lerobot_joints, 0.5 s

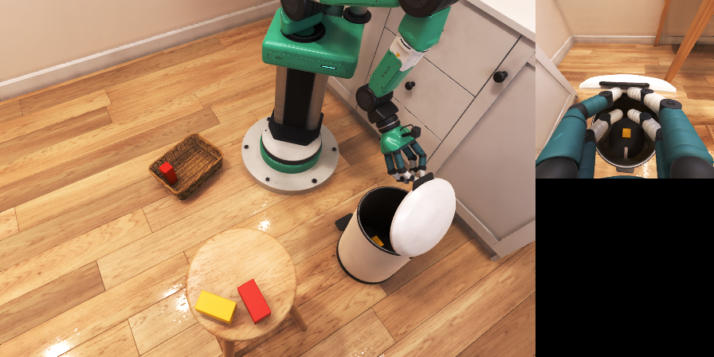R joints -49 58 135 -1 -70 90, 403 400 556, 54 64 -55, 76 -65 0, 6, tips 18 -11 147, 18 11 147, -18 11 146, -18 -11 147. Torso joints 531. Camera 980 121 1300, -52 -12 -84, -26 97 2
{"j1.pos": -49.1, "j2.pos": 57.7, "j3.pos": 135.4, "j4.pos": -0.6, "j5.pos": -69.7, "j6.pos": 90.1, "grip.pos": 5, "thumb_x.pos": 18.4, "thumb_y.pos": -11.2, "thumb_z.pos": 146.9, "index_x.pos": 18.4, "index_y.pos": 11.3, "index_z.pos": 146.5, "middle_x.pos": -18.4, "middle_y.pos": 11.3, "middle_z.pos": 146.4, "ring_x.pos": -18.4, "ring_y.pos": -11.2, "ring_z.pos": 146.8, "t1.pos": 530.8}

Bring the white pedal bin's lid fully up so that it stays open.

{"j1.pos": -48.6, "j2.pos": 50.6, "j3.pos": 117.7, "j4.pos": -0.2, "j5.pos": -40.5, "j6.pos": 90.0, "grip.pos": 4, "thumb_x.pos": 18.4, "thumb_y.pos": -11.0, "thumb_z.pos": 146.8, "index_x.pos": 18.4, "index_y.pos": 10.4, "index_z.pos": 146.6, "middle_x.pos": -18.4, "middle_y.pos": 11.9, "middle_z.pos": 147.2, "ring_x.pos": -18.4, "ring_y.pos": -11.8, "ring_z.pos": 146.9, "t1.pos": 530.7}
